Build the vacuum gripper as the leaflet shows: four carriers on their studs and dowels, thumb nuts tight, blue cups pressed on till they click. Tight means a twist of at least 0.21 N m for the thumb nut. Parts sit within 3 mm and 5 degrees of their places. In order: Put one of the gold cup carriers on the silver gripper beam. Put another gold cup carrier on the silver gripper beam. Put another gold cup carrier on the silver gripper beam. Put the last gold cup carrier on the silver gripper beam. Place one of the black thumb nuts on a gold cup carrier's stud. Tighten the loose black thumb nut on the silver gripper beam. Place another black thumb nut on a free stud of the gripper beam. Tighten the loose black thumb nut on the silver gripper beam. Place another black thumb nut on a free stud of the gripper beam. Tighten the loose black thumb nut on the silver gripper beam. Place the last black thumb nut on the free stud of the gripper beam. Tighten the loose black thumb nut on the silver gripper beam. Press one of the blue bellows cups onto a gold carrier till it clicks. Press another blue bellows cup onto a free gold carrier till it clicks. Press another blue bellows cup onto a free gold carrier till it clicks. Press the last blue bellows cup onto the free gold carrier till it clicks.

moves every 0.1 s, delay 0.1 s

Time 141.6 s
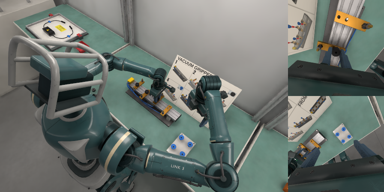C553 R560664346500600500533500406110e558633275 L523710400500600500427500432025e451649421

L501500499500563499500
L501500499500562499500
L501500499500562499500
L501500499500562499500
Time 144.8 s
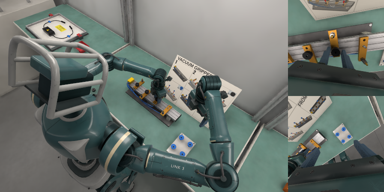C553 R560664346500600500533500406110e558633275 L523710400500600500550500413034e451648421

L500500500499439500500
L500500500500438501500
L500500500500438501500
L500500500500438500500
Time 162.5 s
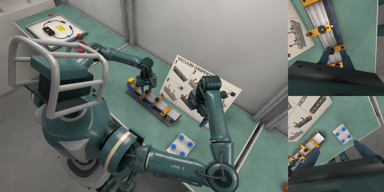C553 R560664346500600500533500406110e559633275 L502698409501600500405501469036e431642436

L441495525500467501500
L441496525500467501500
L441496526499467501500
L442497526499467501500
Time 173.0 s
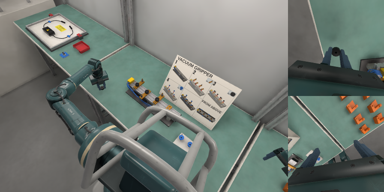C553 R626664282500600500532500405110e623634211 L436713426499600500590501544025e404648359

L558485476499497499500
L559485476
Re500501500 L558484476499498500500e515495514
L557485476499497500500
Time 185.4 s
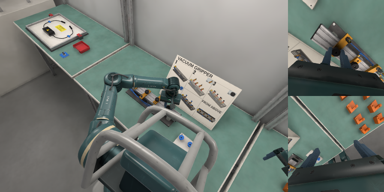C553 R626664282500600500532500405110e623634211 L539710384500600500407500537025e464648382

L500500499500560500500
L500500499500549500500
L500500499500536500514
L500500499500519500509e499498501
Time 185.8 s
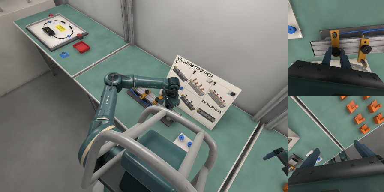C553 R626664282500600500532500405110e623634211 L539710384500600500460500592025e464648382

L500500500500507499500
hold
L499500500500496500500
L500500500500475501500
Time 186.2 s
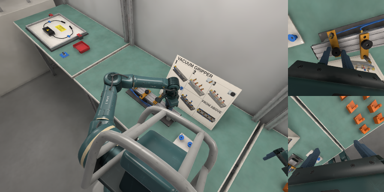C553 R626664282500600500532500405110e623634211 L539710384500600500470500595034e464648382

L500500500500452501500
L500500500500440500500
L500500500500438500500e499499501
L500500500500438500500
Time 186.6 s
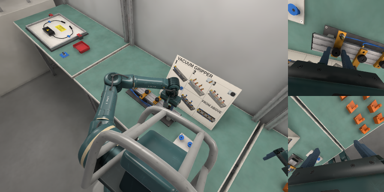C553 R626664282500600500532500405110e623634211 L539710384500600500417500556034e464648382

L500500500500439500500
L500500500499438500500
L500500500499438500500e500499501
L500500500500438500500
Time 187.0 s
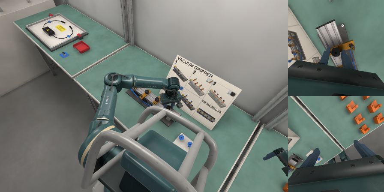C553 R626664282500600500532500405110e623634211 L539710384500600500404500471034e464648382

L500500500500438500500
L500500500500437500500
L500500500500437500500
L500500500500438500500e500498501
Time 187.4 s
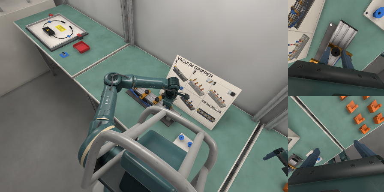C553 R626664282500600500532500405110e623634211 L539710384500600500462500407034e464648382

L500500500500438500500
L500500500500437500500
L500500500499437500500
L500500500499438500500
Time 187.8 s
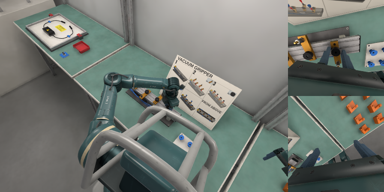C553 R626664282500600500532500405110e623634211 L539710384500600500548500412034e464648382

L500500500500438500500e501498501
L500500500500438501500
L500499500500438500500
L500500500499438500500
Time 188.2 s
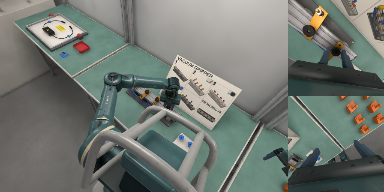C553 R626664282500600500532500405110e623634211 L539710384500600500598500482034e464647382

L500500500499438500500
L500500500499438501500e501499501
L500500500500440501500
L500500500500451500500
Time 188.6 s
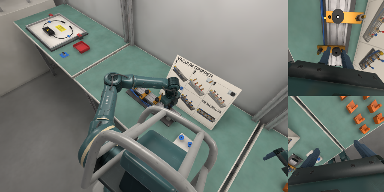C553 R626664282500600500532500405110e623634211 L539710384500600500576500565034e464648382

L500500500500465500466
L500500500500480500500
L500500500
hold
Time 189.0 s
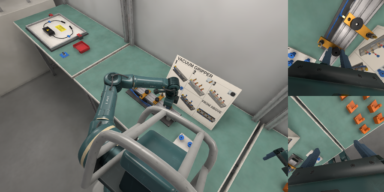C553 R626664282500600500532500405110e623634211 L539710384500600500541500591026e464648382

hold
hold
L500500499500525500500
L500500499500550500500e500499501
L500500499500561500500
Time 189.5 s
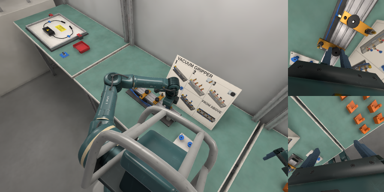C553 R626664282500600500532500405110e623634211 L539710384500600500561500580026e464648382

L500500499500562500500
L500500499500563500500
L500500499500564500500e500498501
L500500500500563499500
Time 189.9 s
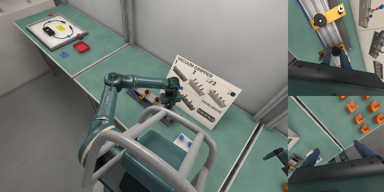C553 R626664282500600500532500405110e623634211 L539710384500600500600500504026e464648382

L500501500500563499500
L500500500500562499500
L500500500500562500500
L500500499500562500500e500498501
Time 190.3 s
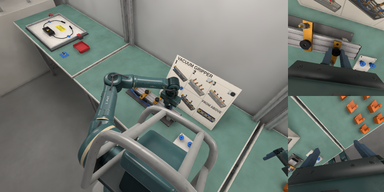C553 R626664282500600500532500405110e623634211 L539710384500600500565500424025e464648382

L500500499500562499500
L500500499500563499500
L500500499500562500500
L500500499501562500500
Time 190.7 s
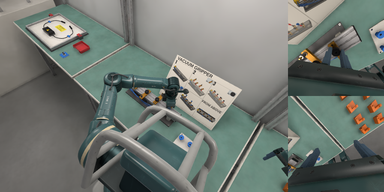C553 R626664282500600500532500405110e623634211 L539710384500600500471500404025e464648382

L500500499501562500500e500498501
L500500499500562500500
L500500499500563500500
L500500499500563500500
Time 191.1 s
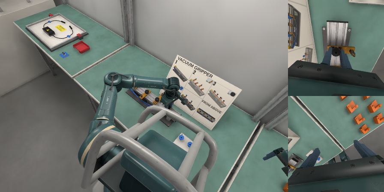C553 R626664282500600500532500405110e623634211 L539710384500600500412500452025e464647382

L500500499500562500500
L500500499500562500500e500498501
L500500499500563500500
L500500499500563500500
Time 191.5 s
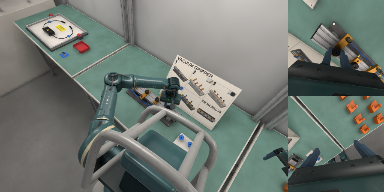C553 R626664282500600500532500405110e623634211 L539710384500600500407500537025e464648382

L500500499500561500500
L500500499500550500500
L500500499500535500515
L500500499500519500509
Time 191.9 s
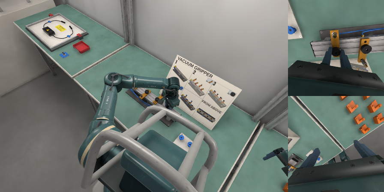C553 R626664282500600500532500405110e623634211 L539710384500600500464500593025e464648382

hold
hold
hold
hold
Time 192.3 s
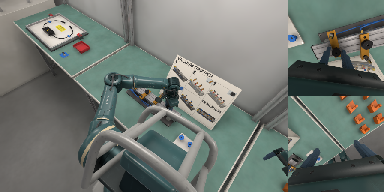C553 R626664282500600500532500405110e623634211 L539710384499600500471500596034e464648382

L500500501500495499500
L500500501500475500500e498497501
L499500500500453500500
L500500500500441500500
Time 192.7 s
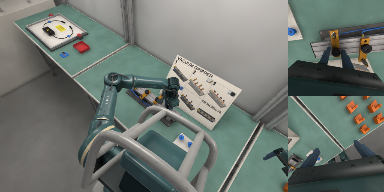C553 R625664282500600500532500405110e623634211 L539710384500600500449500586034e464648382

L500501500500439500500
L500500500499438500500
L500500500499437500500e500498501
L500500500500438500500
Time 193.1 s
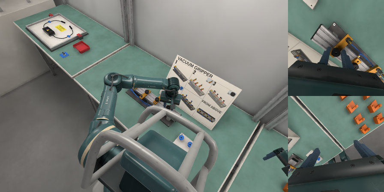C553 R626664282500600500532500405110e623634211 L539710384500600500401500516034e464648382

L500500500500438501500
L500500500499438500500
L500500500499438500500
L500500500500438500500
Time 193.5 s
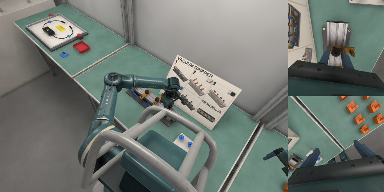C553 R626664282500600500532500405110e623634211 L539710384500600500426500433034e464648382

L500500500500438500500e500498501
L500500500500438500500
L500499500500438500500
L500500500500438501500
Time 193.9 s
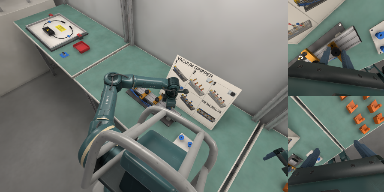C553 R626664282500600500532500405110e623634211 L539710384500600500505500400034e464647382

L500500500499438500500
L500500500499438500500
L500500500500438500500e500498501
L500500500500438501500
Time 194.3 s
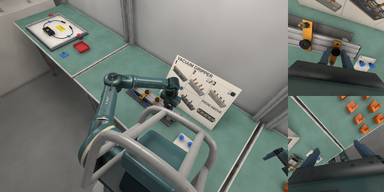C553 R626664282500600500532500405110e623634211 L539710384500600500581500441034e464648382

L500500500500438500500
L500500500500438500500
L500500500500439500500
L500500500499438500500e501498501
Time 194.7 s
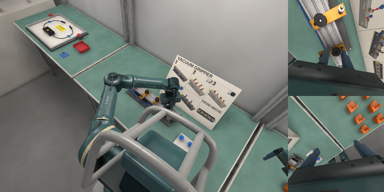C553 R626664282500600500532500405110e623634211 L539710384500600500597500526034e464648382

L500500500499440500500
L500500500500451500500
L500501500500465501466
L500500500500481501500
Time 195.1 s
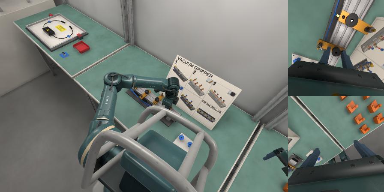C553 R626664282500600500532500405110e623634211 L539710384500600500551500586034e464647382

hold
L500500499500499500500
hold
hold
L499500499500525500500
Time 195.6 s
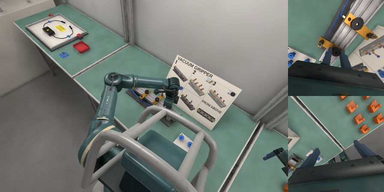C553 R626664282500600500532500405110e623634211 L539710384500600500541500591025e464648382

L499500499500550500500
L500500499500562500500
L500500500500563499500e499498501
L500500500500563499500
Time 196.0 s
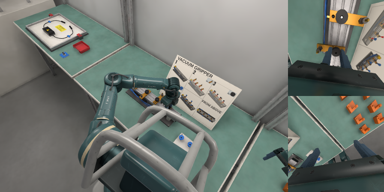C553 R626664282500600500532500405110e623634211 L539710384500600500583500556025e464648382

L500500500500563500500
L500500500500562500500
L500500500500562499500
L500500500500562499500
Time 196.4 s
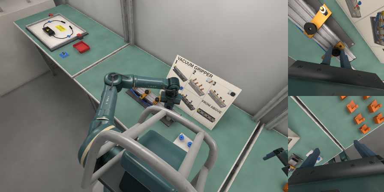C553 R625664282500600500532500405110e623634211 L539710384500600500595500470025e464648382

L500500500500562499500e499498501
L500500499500563499500
L500500499500562499500
L500500499500562499500
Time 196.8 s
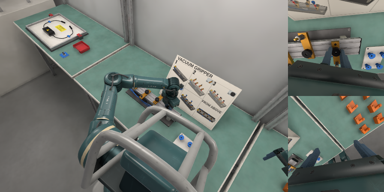C553 R626664282500600500532500405110e623634211 L539710384499600500537500407025e464647382

L500500499500562499500
L500500499500563499500
L500500499500562500500e500498501
L500500499500562500500
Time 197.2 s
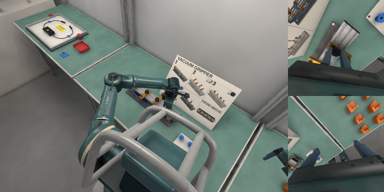C553 R626664282500600500532500405110e623634211 L539710384500600500451500413025e464648382

L500500499500562499500
L500500499500562499500
L500500499500562500500
L500500499500562500500e500498501
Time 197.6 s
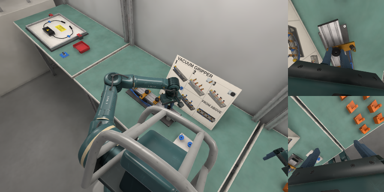C553 R626664282500600500532500405110e623634211 L539710384500600500401500484025e464648382

L500500499500563500500
L500500499500562500500
L500500499500560499500
L500500499500549499500
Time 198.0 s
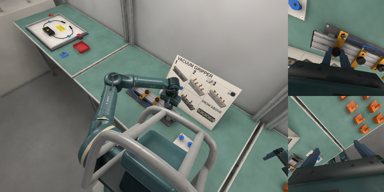C553 R626664282500600500532500405110e623634211 L539711384500600500433500574025e464648382

L500500499500536500515
L499500499500519500509
hold
hold
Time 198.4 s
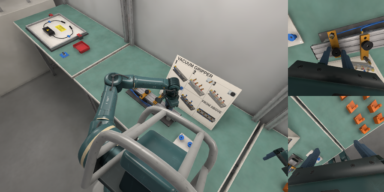C553 R626664282500600500532500405110e623634211 L539711384499600500470500595034e464648382

L501500501500495500500
L501500500500475500500e500497501
L500500500500453500500
L500499500500441500500
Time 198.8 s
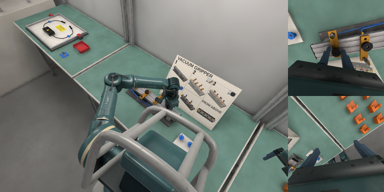C553 R626664282500600500532500405110e623634211 L539711384500600500458500591034e464648382

L499500500500438500500
L500500500500438500500
L500500500499438500500e500498501
L500500500499438500500
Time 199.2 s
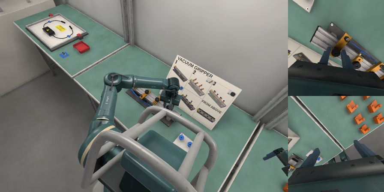C553 R626664282500600500532500405110e623634211 L539710384500600500403500526034e464648382

L500500500500438500500
L500501500500438500500
L500500500500439500500
L500500500500438500500
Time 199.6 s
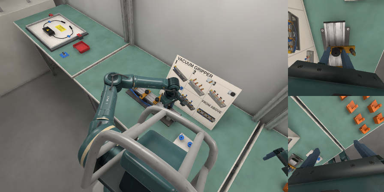C553 R626664282500600500532500405110e623634211 L539710384500600500419500442034e464648382

L500500500500438500500e500498501
L500500500499437500500
L500499500499438500500
L500500500500438500500
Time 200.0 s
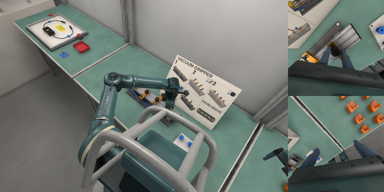C553 R626664282500600500532500405110e623634211 L539710384500600500494500400034e464648382

L500500500500439501500
L500500500500438500500
L500500500500438500500e500498501
L500500500500438500500
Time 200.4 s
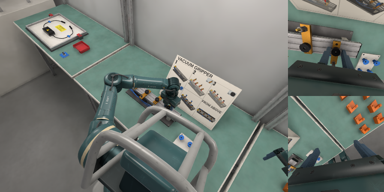C553 R626664282500600500532500405110e623634211 L539710384500600500574500433034e464648382

L500500500499437500500
L500500500499437500500
L500500500500438501500
L500500500500439501500e501497501
